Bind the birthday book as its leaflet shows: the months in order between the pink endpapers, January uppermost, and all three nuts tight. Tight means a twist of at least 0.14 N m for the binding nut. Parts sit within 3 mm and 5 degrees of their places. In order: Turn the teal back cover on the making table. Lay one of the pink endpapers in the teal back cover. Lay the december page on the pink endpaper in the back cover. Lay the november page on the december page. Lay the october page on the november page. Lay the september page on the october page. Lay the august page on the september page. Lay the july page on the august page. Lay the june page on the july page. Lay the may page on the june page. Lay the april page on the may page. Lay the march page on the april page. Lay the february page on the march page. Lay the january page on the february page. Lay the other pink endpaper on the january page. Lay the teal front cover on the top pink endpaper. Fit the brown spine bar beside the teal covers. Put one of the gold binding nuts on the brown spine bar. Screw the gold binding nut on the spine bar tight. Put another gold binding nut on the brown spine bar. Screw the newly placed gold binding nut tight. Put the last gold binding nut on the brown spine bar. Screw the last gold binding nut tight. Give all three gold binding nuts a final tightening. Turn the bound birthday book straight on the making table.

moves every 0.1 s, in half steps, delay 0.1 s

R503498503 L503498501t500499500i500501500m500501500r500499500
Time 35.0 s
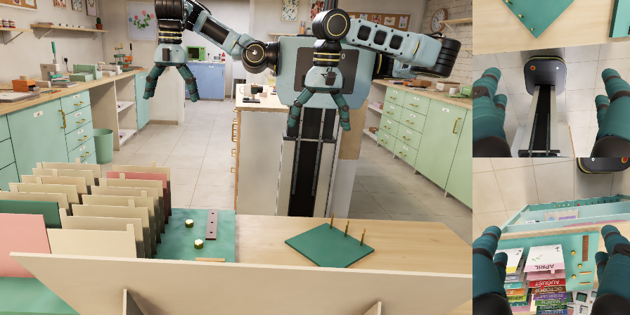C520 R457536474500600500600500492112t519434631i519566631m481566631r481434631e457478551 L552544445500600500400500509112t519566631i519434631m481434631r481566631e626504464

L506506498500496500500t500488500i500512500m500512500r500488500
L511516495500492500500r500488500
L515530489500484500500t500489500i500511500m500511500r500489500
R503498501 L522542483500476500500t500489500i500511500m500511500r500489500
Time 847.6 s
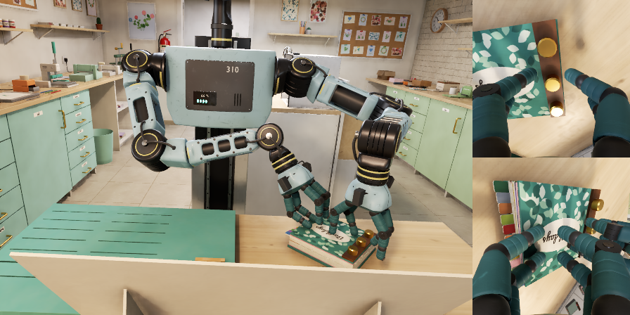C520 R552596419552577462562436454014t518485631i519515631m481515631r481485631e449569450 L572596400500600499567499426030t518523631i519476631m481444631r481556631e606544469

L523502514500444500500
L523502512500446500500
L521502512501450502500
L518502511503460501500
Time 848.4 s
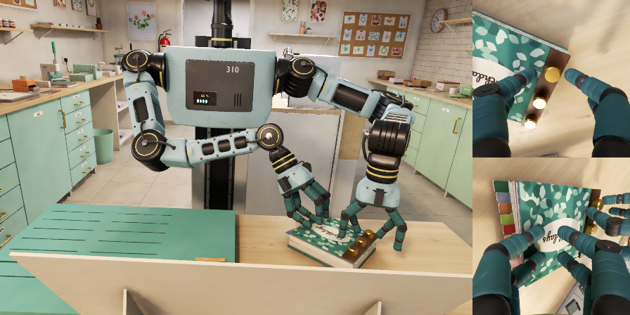C520 R552596419551577462562436454014t519485631i519515631m481515631r481485631e449569450 L578597404500600499594500466030t518523631i519476631m481444631r481556631e609542474

L500500500
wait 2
L501500497
Rt501485503 L503500497
hold
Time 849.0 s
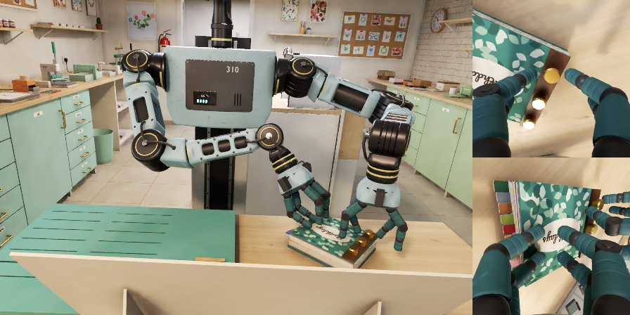C520 R552596419551577462562436454014t519485631i519515631m481515631r481485631e449569450 L579597404500600499595500467030t518523631i519476631m481444631r481556631e609542474

Rr500483503
hold
hold
Lt500488500i500506501
Rt501485504
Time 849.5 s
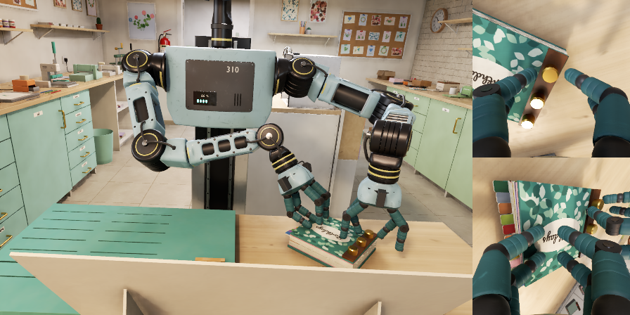C520 R552596419551577462562436454014t519485631i519515631m481515631r481485631e449569450 L579597404500600499595500467030t518523631i519476631m481444631r481556631e609542474

Lt500489500i500506501
Lt500492500i500508500
Rr500484504 Lt500489498i500508499
Lt501486497i500508499
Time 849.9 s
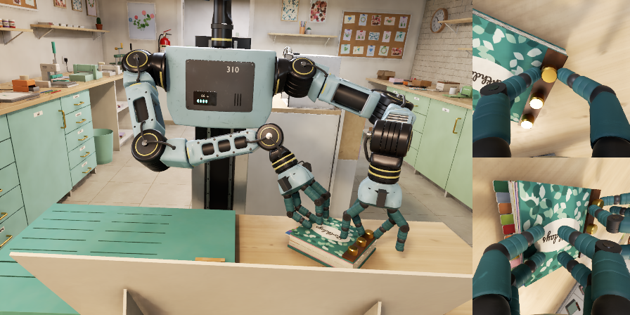C520 R552596419552577462562436454014t519485631i519515631m481515631r481485631e449569450 L579597404500600499595499467016t518514632i519481632m481444631r481556631e609541474

Lt501483494i500510498
Lt501482492i500510498
Lt500482490
Lt500484491
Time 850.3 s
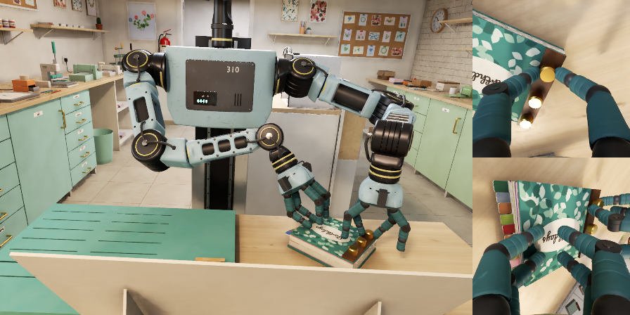C520 R552596419551577462562436454014t519485631i519515631m481515631r481485631e449569450 L580596404500600499594499467014t519510633i519480634m481444631r481556631e609541474

L494502502
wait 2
L492500502500512500500
Rt501486503 L490500503500524500500
L489500504500534500500
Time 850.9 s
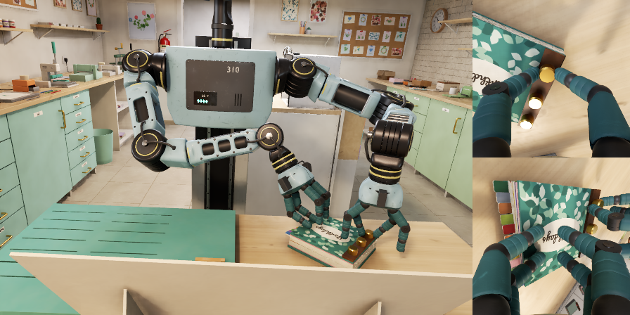C520 R552596419551577462562436454014t519485631i519515631m481515631r481485631e449569450 L580597404500600499593499464014t519510632i519480634m481444631r481556631e609541474

L489500504500536500500
L490500503500526500500
hold
hold
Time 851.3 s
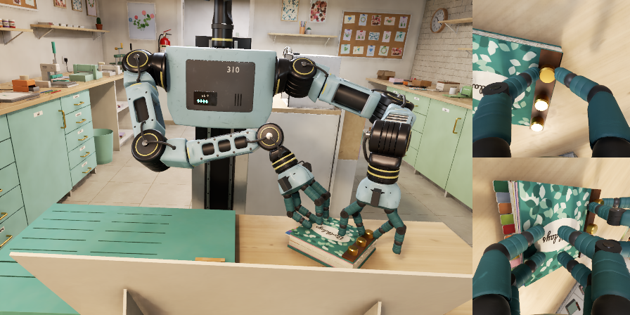C520 R552596419551577462562436454014t519485631i519515631m481515631r481485631e449569450 L579597404500600499585499448013t519510631i519480634m481444631r481556631e609541474

hold
hold
L492500502500512500500
L490500503500526500500
L489500504500536500500
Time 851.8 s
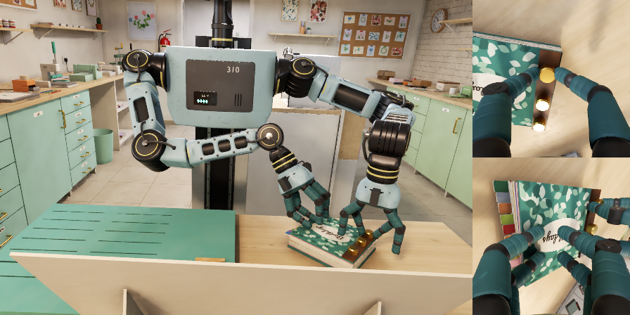C520 R552596419551577462562436454014t519485631i519515631m481515631r481485631e449569450 L579597404500600499583499444013t520510631i519480634m481444631r481556631e609541474

L489500504502536499500
L490500503502526499500
hold
Rt500486504 L492502502501506502500t499498499
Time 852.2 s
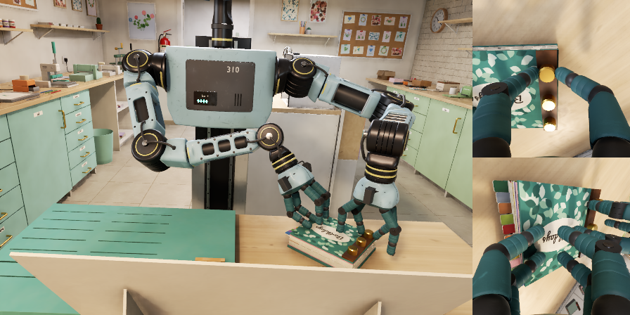C520 R552596419551577462562436454014t519485631i519515631m481515631r481485631e449569450 L578597404500600499572499430017t520511632i519479634m481444631r481556631e609541474

hold
hold
Lt499496499
L497500499500506500500
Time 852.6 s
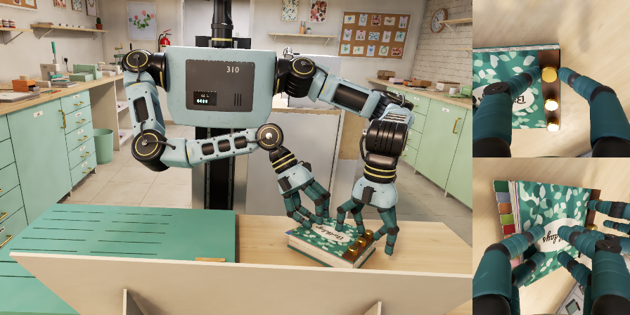C520 R552596419552577462562436454014t519485631i519515631m481515631r481485631e449569450 L577597405500600499571500429017t519515632i519481634m481444631r481556631e609541474

L496500501500518500500
L495500504500530500500
Rt500485503 L495500504500536500500
L495500504500532500500
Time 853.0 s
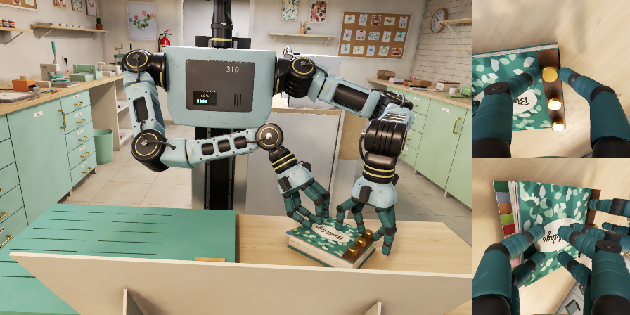C520 R552596419552577462562436454014t519485631i519515631m481515631r481485631e449569450 L577597405500600499563500422017t519515633i519482634m481444631r481556631e609541474

hold
hold
hold
hold
